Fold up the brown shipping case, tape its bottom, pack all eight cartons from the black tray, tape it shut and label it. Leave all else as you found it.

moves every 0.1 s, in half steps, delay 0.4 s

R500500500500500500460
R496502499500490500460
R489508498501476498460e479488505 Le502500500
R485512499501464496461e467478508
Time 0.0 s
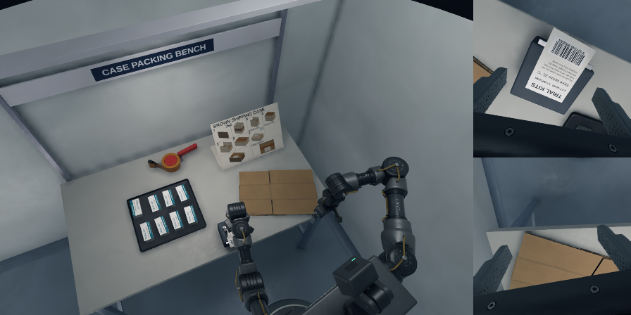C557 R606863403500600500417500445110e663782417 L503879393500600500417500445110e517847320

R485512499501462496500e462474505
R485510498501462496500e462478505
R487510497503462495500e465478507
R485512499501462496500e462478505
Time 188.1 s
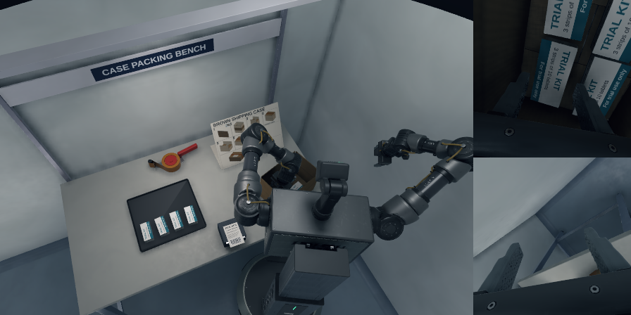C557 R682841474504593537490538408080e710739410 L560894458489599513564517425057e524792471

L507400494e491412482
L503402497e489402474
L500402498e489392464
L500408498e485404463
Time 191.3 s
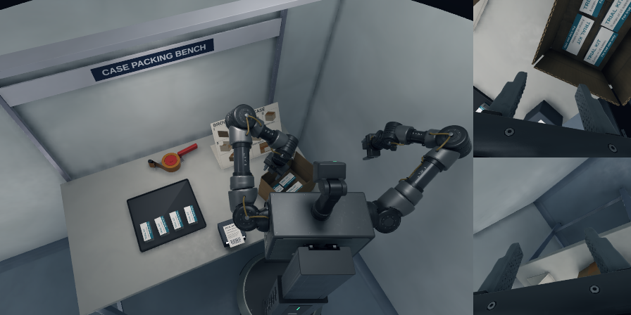C557 R669841485500593538500538407080e703739424 L544848454487599511577517438064e503746456

L397528517499474496500
L394528514499474496500
L395528507499474496500e400530444
L394528497499472496500
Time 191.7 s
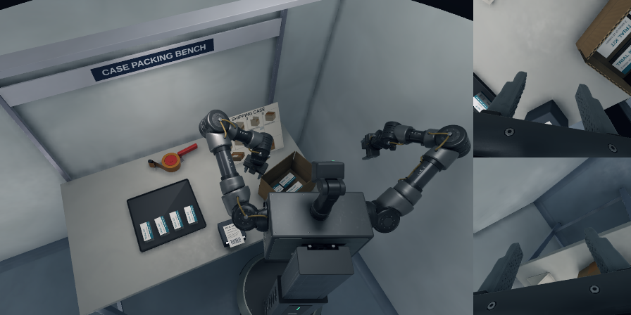C557 R669841485500593538500538407080e703739423 L519855457491599508590512458064e471754451

L398528486501470496500e399550426
L398528469499470496500
L399530457499472496500
L404530452499474496500
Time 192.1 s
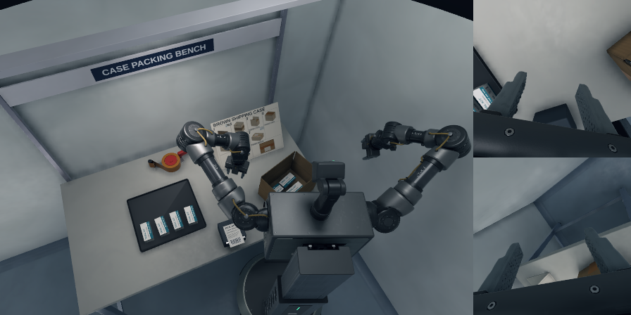C557 R668841485500593538500538407080e703739423 L500860460493600506596509473064e455760442

L407530447499476496500
L408530444500474498500
L410530444500474498500
L408530442497472497500
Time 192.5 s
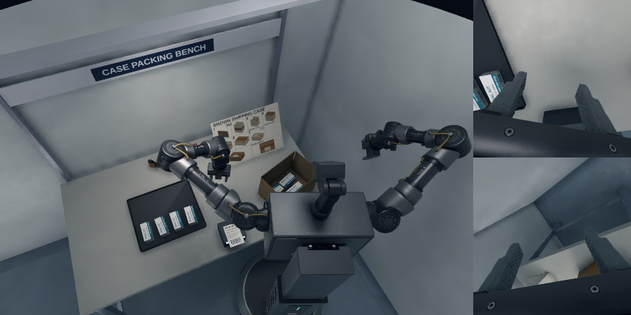C557 R669841485500593538500538407080e703739424 L478866454495600504600505494064e435769425

L406530445497470497500
L408530444497468497500
L415526447498472499500
L446516466498482499500
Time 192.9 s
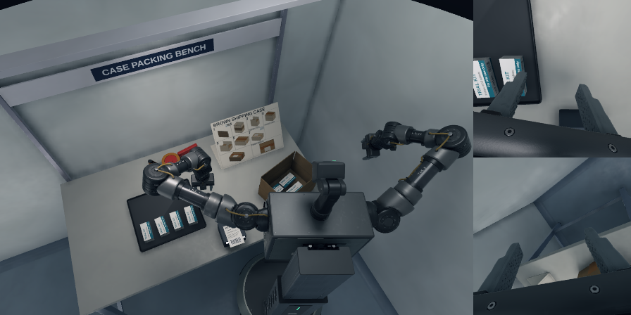C557 R669841485500593538500538407080e703739424 L459873443497600503599502513064e422779403

hold
hold
hold
hold
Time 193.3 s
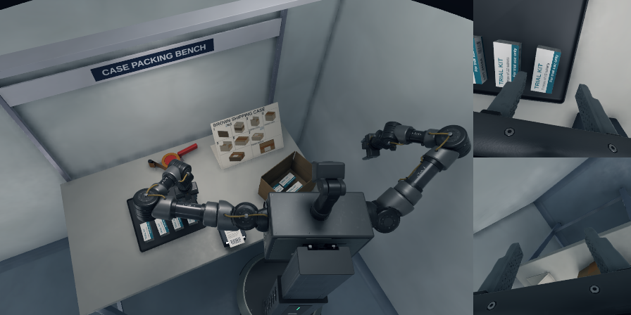C557 R668841485500593538500538407080e703739424 L440879431500600500594500533064e416787381

hold
L512532481500502500500
L526564463
L532580453500504500500
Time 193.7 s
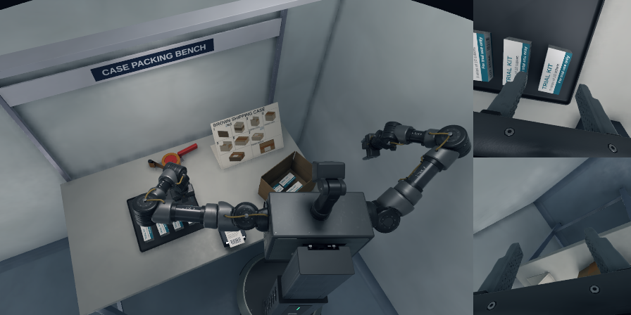C557 R669841485500593538500538407080e703739424 L438879430500600500593500536064e416788379

L529578458
Re502500500 L521570468e501516514
L512560483
L506560490
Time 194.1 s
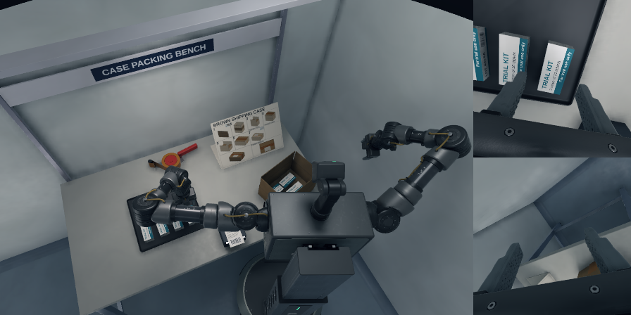C557 R668841485500593538500538407080e703739424 L440886426500600499594500535064e416789379

L501554498
L500530500
hold
L500500500
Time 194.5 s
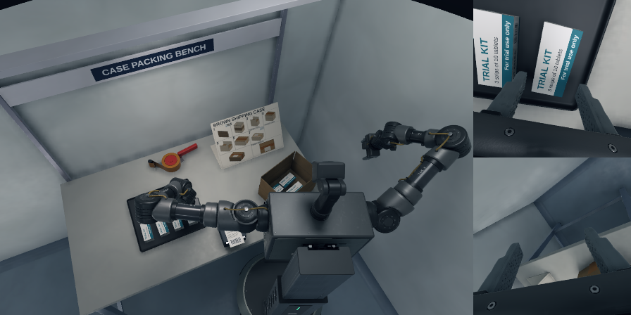C557 R669841485500593538500538407080e703739424 L445900420500600499594500534064e416791382

L500500498500500502474
hold
L500500500
hold
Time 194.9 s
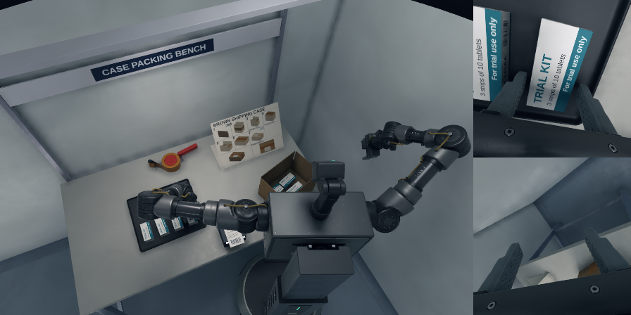C557 R668841485500593538500538407080e703739424 L445908419500600500594500534064e417794386

hold
hold
L500462500
L500426500
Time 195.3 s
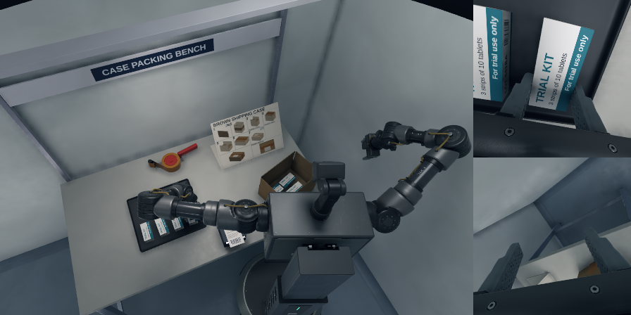C557 R669841485500593538500538407080e703739424 L445908419499600500594501534047e417794386

L502410500
L501416498
L501446498
L500480498
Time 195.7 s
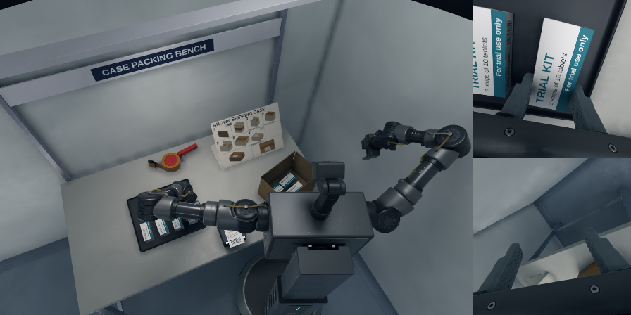C557 R668841485500593537500537407080e703739424 L445900420500600500594500534046e416792382

hold
hold
hold
R501494498 L500496498
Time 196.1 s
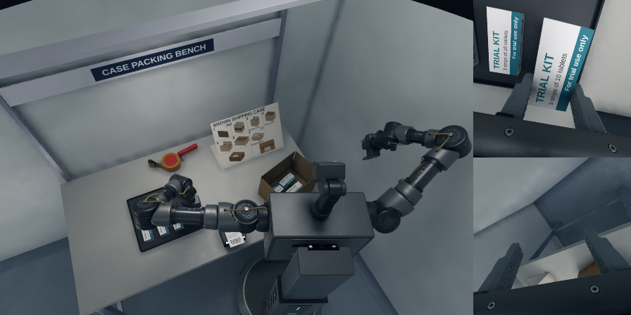C557 R669841485500593538500538407080e703739424 L445889419499600500594501534046e416790376

R500482500e500482500 L500482500e499482496
R500466500e499466502 L500466500e500464498
R500452500e498452500 L500452502e500452498
R500446500e499450496 L500446500e499452494
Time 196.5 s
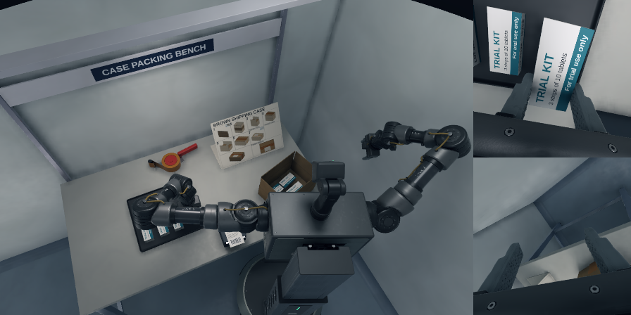C557 R669840485500593538500538407080e703739423 L445889419499600500594501534046e416790376

R500446500e499452496 L500446500e501454494
R500454500e500456498 L501454498e500456498
R502460500e500458500 L502458500e500458500
R500470500e501464506 L500470500e501460504
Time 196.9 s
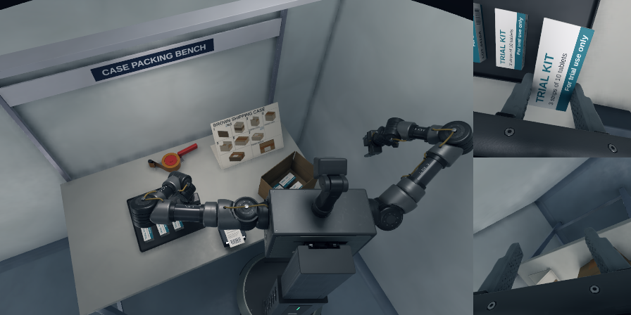C557 R668831485500593538500538407080e703730423 L445880419500600500594500534046e416781375

Re501480506 L500484502e501472504
R500498500 Le500488502
hold
hold
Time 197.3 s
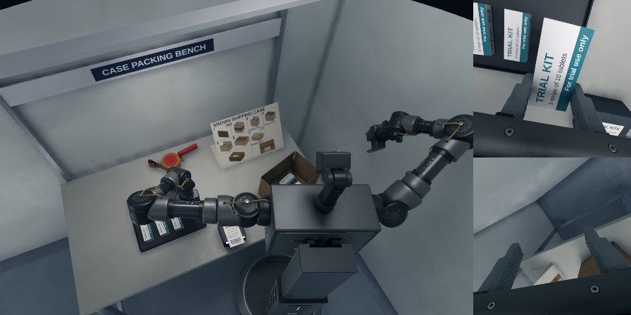C557 R669823485500593538500538407080e703722423 L445871419499600500594501534046e416773375

hold
B499500500
B491500495
B476500488
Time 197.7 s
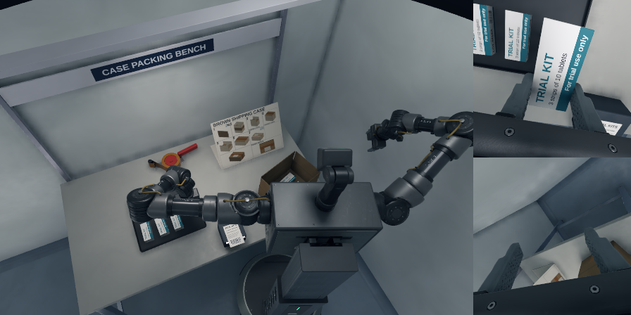C557 R669823485500593538500538407080e703721424 L445871419499600500594501534046e416771376

B461501481
L501494487502500500500 B452501478
R502492485 B449501477
L499498496 B454501479
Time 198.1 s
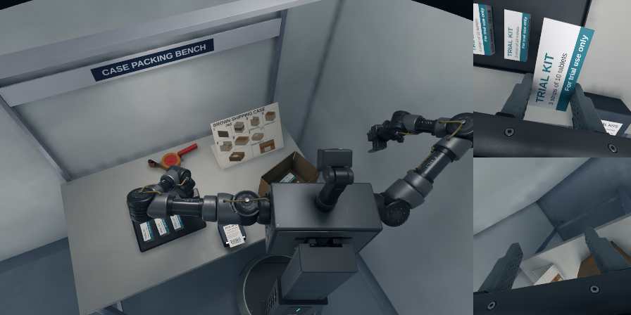C557 R670823482501593537499537407080e704721421 L446871419500600499594501533046e416771375

B465500483
R497506513 L498504511 B481500491
hold
hold
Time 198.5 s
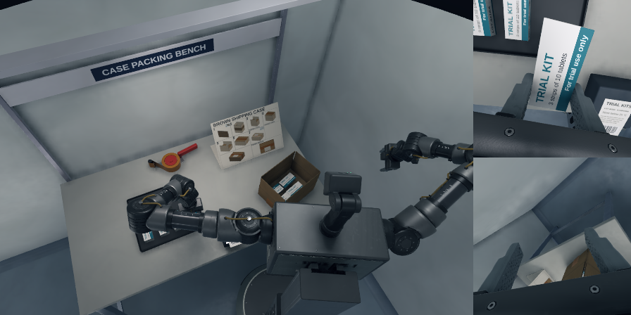C557 R678822452503592538492538408080e708721393 L450870405500600500596500526046e417771366

hold
hold
L501498494
hold
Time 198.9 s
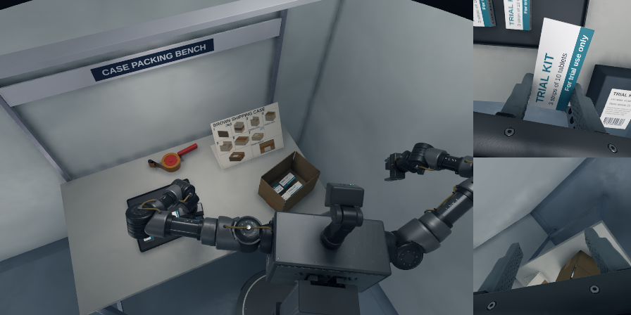C557 R680822444504593538490538408080e708721379 L451870402500600500597500524046e417771361

R500500502
hold
hold
hold
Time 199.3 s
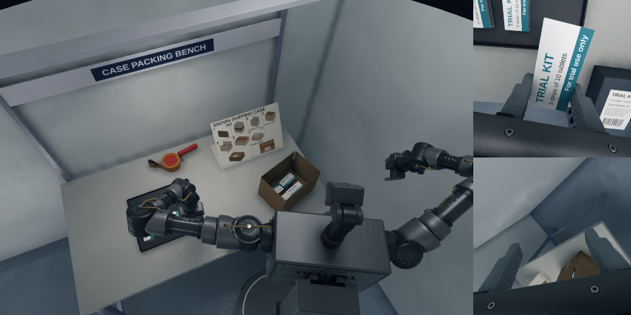C557 R680822443504593537490538408080e709721379 L451870402500600500597500524046e417771362

L539476515500510498500
L578456532497520497500
L599446544497528497500
L600450548495528497500
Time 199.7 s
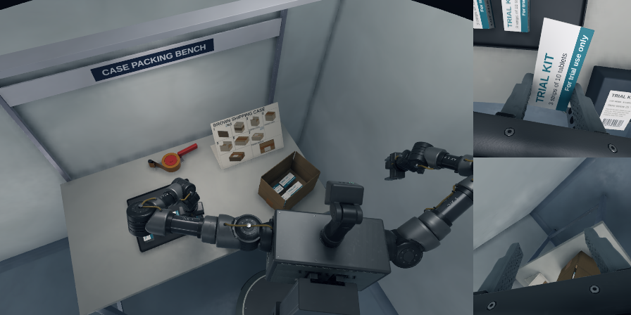C557 R680822444504593537490538408080e709721379 L451871402500600500597500524046e417771362

L598456546495528497500
L599460544497530497500e550480613
L601466543499526496500e560468611
L602472547499522496500e572462610
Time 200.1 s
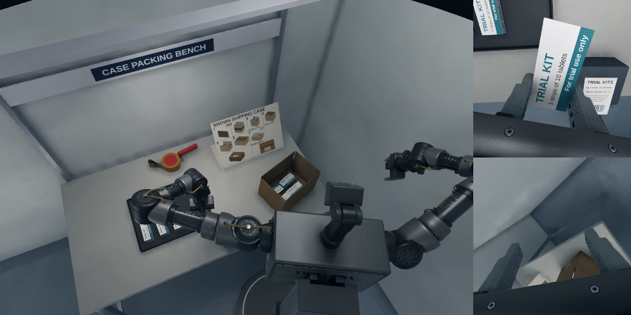C557 R680822444504593537490538408080e709721379 L469861410502600498600498507046e422770379

L607480550497522497500e582470608
L611488551497522497500e586482600
L609496551499524494500e591490587
L607496552499524494500
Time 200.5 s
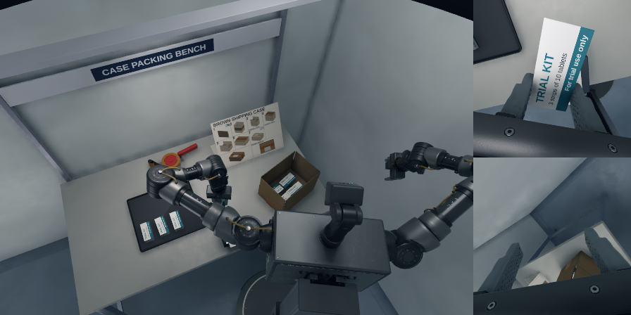C557 R680822444504593537490538408080e709721379 L487855418503600496599496490046e430766397

L605496548499524494500
L604498547501524494500
L605500548501526494500
L603502549499524496500
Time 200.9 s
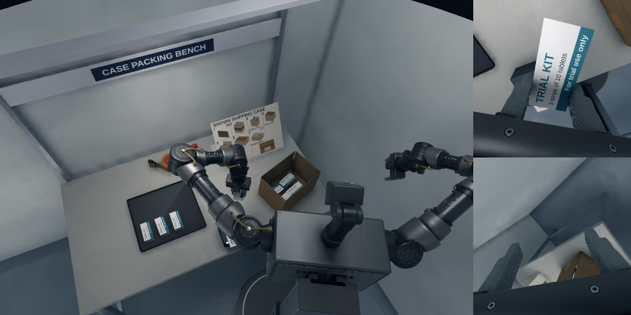C557 R680823444504593537490538408080e709721379 L509852429505600494596494474046e449762418

L603500551499522496500
L603500549501522496500e597496534
L603498549501524494500e597494528
L603498549501524494500
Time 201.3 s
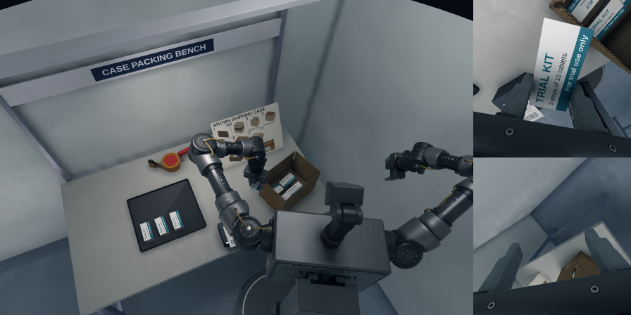C557 R680822444504593537490538408080e709721379 L531852440507599491590490457046e468762431

L605498548501526494500
L604502547501526494500
L605502550501526494500
L601500549502524493500
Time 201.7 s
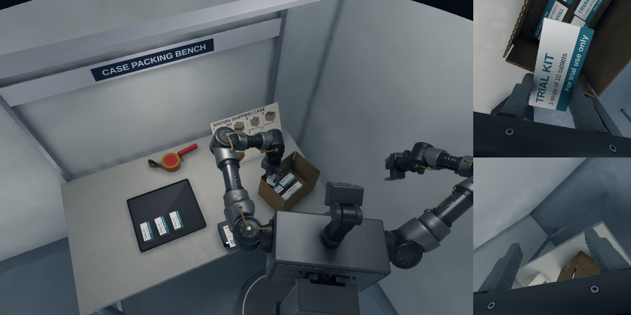C557 R680822444504593537490538408080e708721379 L552852450509599489581486443046e490762439

L563498532503516495500
L523498511
hold
L494500499
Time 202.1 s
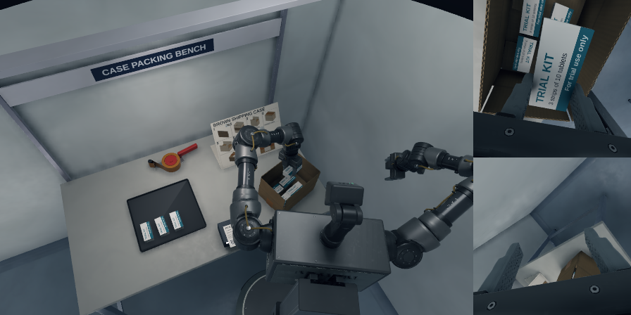C557 R680822444504593537490538408080e708721379 L574853460511598487568483429046e513762442

hold
L502522500
L504560499
L505590495
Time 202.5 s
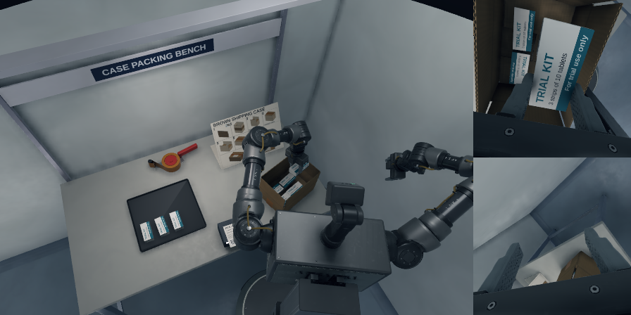C557 R680822444504593537490538408080e709721379 L580852463512598487564483425046e522763441

L506598490
L507598488
L509598485
L507592488
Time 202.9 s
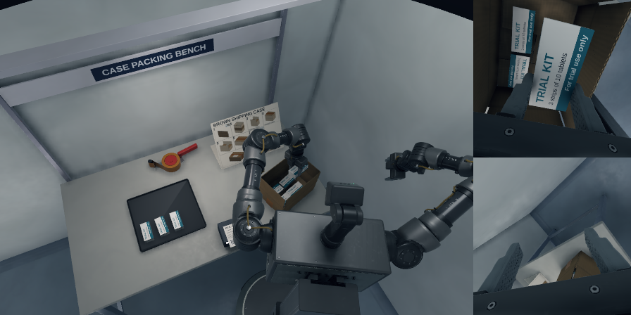C557 R681822444504593537490538408080e709721379 L581863463512598487564482426046e524770441

L510590489
L509574496
L507550496
L503536497
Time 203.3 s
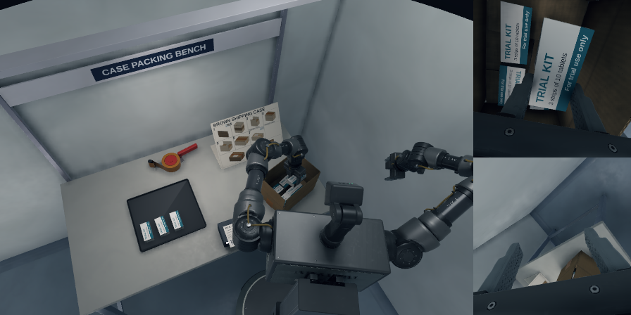C557 R680822444504593537490538408080e709721379 L582881460512598487564482426046e528781439

L503532495
L501524496500500500514
L501512498500500500511
hold
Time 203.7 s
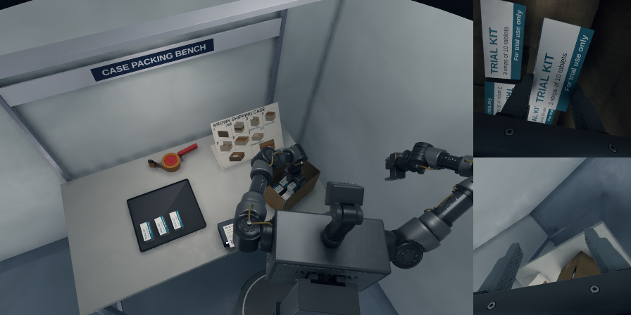C557 R680822444504593537490538408080e709721379 L584895459512598487564483426046e534792436

hold
hold
hold
hold
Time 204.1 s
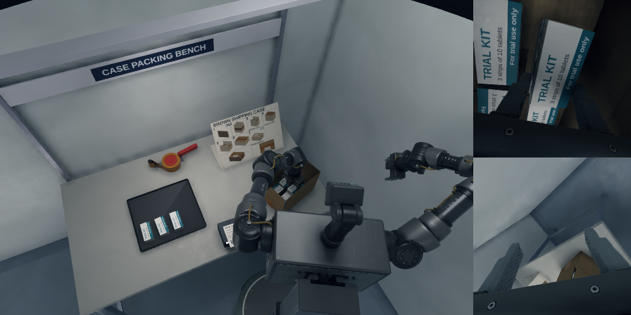C557 R680822444504593537490538408080e709721379 L584899459512598487564483426059e536795434

hold
L494456501
L489412505
L484386512
L486388512
L491388513
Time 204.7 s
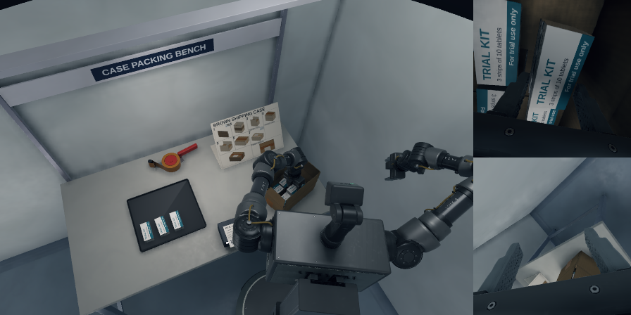C557 R681822444504593537490538408080e709721379 L584896459512598487564482426057e535794435

L492390508e479418513
L481396507
L465410500499498502507
L434446490499486502500
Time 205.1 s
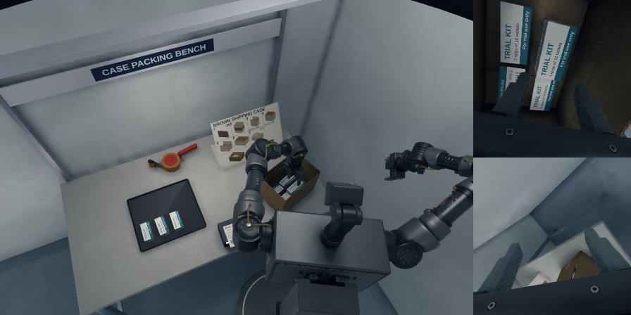C557 R680822444504593537490538408080e709721379 L581873461512599488564483425057e526777440

L407478482499476504500
L388498478499472506500
L388502478499476504500
L390504478499476504500
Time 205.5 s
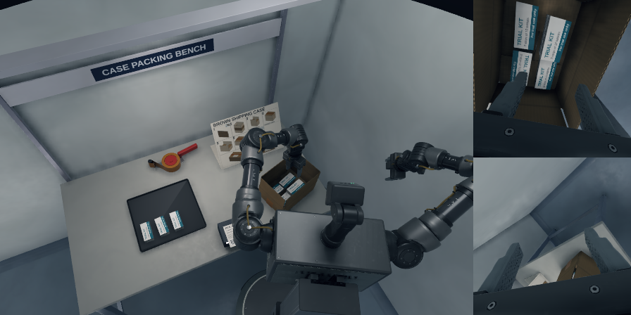C557 R681823444504593537490538408080e709721379 L576856462511599488566483426064e520766441

L393506477498476507500
L393508475499476506500e404496476
L389512474499476504500
L391516475499476504500
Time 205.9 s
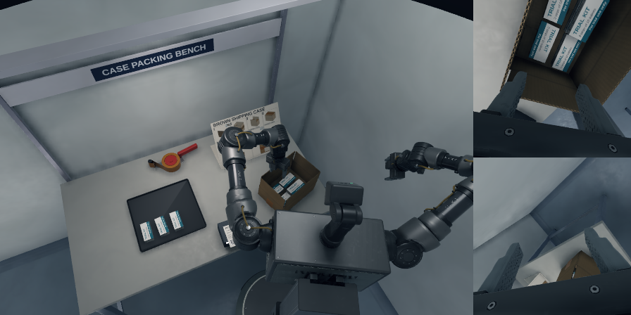C557 R680822444504593537490538408080e709721379 L554855457510599490579486440064e498764441

L395520476499476504500
L396522478501476504500
L393524477501476504500
L395526474501476506500
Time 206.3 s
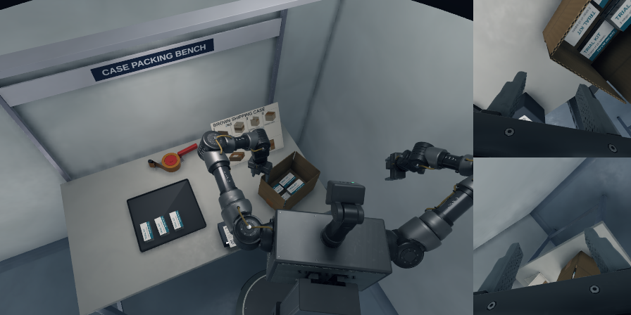C557 R681822444504593537490538408080e709720380 L531857452508599491589488455064e477764436

L396528472501476506500
L393528475501476504500
L391526477501476504500e431506437
L393524475501476504500e437506435
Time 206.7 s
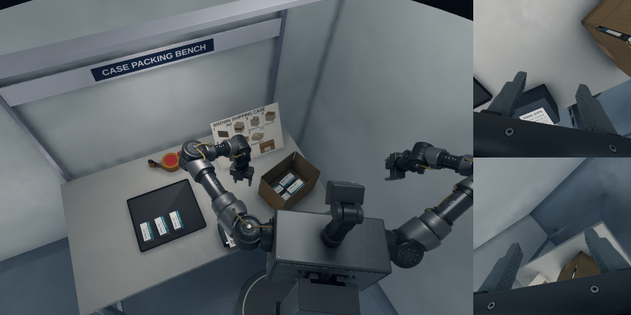C557 R680822444504593537490538408080e709720380 L507862446507600493596492473064e455767423

L395522474501476504500e440508432
L395518476501478504500e446506433
L393520475501478504500e453504435
L393520475501478504500
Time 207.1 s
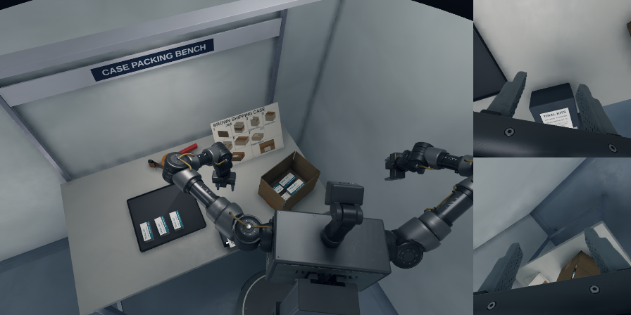C557 R680823444504593537490538408080e709721379 L487868442505600495599494488064e444769414

L393520477503478503500
L395522476503476503500
L393518477503474503500
L391516475503474503500
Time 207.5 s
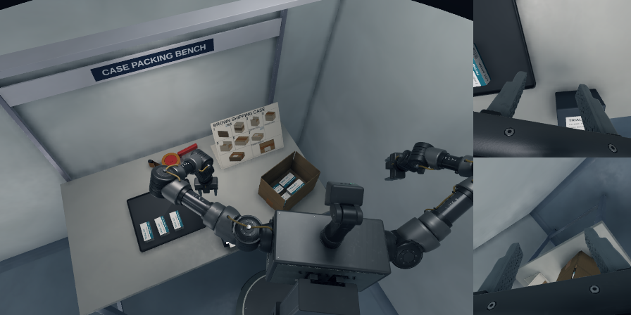C557 R680822444504593537490538408080e709720380 L462872436503600496600497507064e430771396

L393516477503474503500
L393516475503474503500
L402512479503476503500
L437506485500484502500
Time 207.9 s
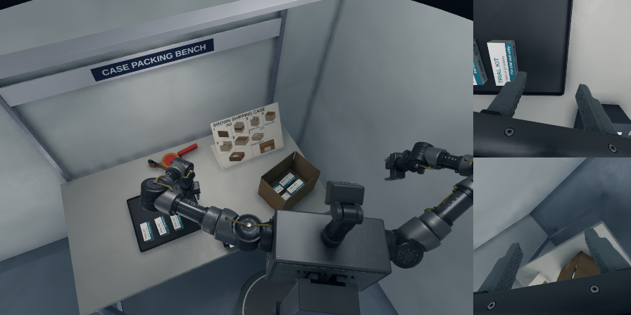C557 R680822444504593537490538408080e709720380 L440876431502600499597498524064e424772384

hold
hold
hold
hold
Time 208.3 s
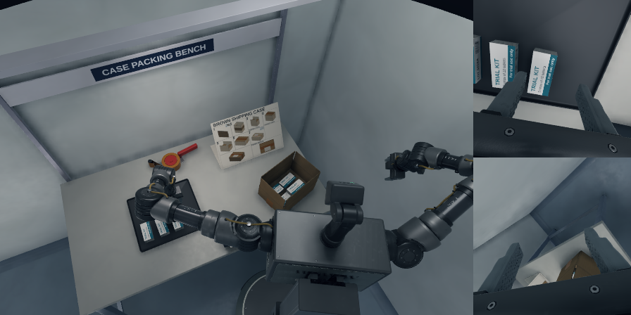C557 R680822444504593537490538408080e709720380 L422879427501600500592499539064e421773378

L508536484
L515572468
L519590458500502500500
L518584463
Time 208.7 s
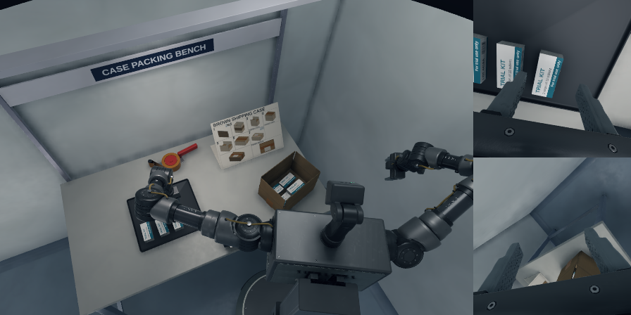C557 R680822444504593537490538408080e709720380 L421879426500600500592500540064e421773377

L512572472
L506560484
L501552496
L498548499
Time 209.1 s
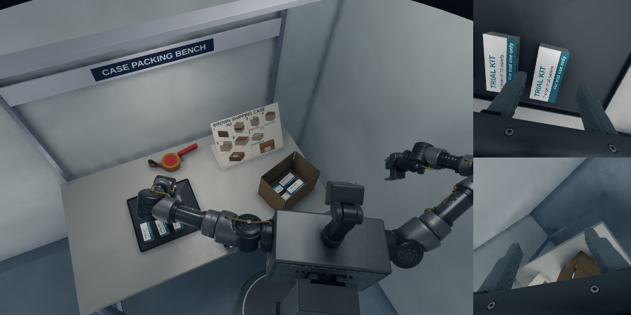C557 R680822444504593537490538408080e709720380 L424893420500600499592500539064e422776379

L498530500
L500510500
hold
L500498498500500500474
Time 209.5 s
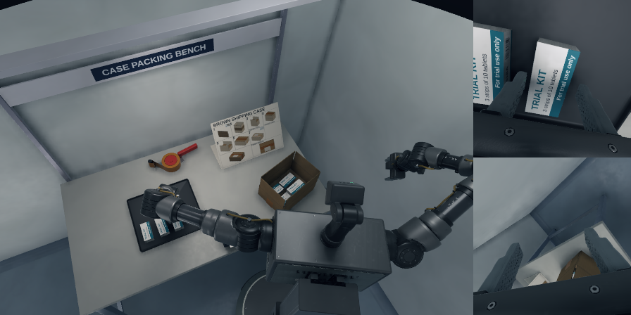C557 R680822444504593537490538408080e709720380 L425906417500600500592500539064e425783383

L500500500
L500500500
hold
hold
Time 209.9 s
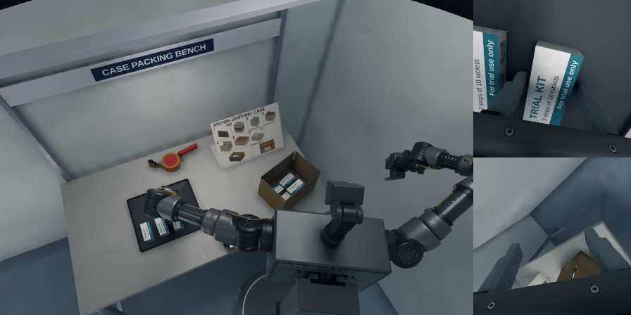C557 R680822444504593537490538408080e709720380 L425908417500600500592500539064e426785384

hold
hold
hold
L502454501
L511410502
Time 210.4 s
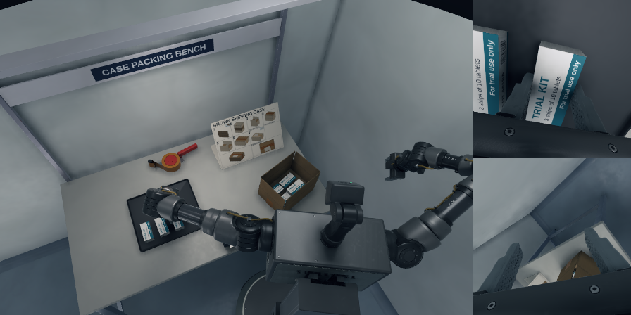C557 R680822444504593537490538408080e709720380 L425908417500600500592500539046e426785384

L534396506500508500500
L563410511500516498500
L585434518497522497500
L598454523495526497500
L604468528495528497500
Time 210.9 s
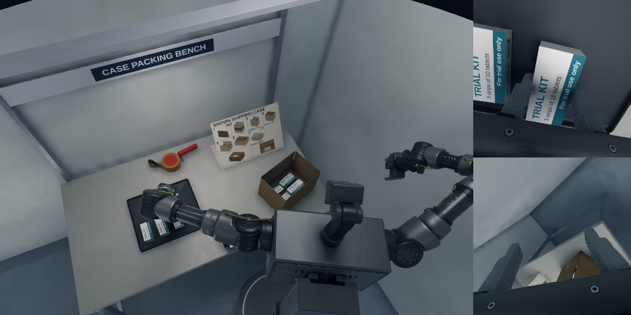C557 R680822444504593537490537408080e709720380 L426897418500600500592500539046e422778378

L606470530497528497500e523496558
L608468527499528496500
L606464521497528497500
L610462518497528497500
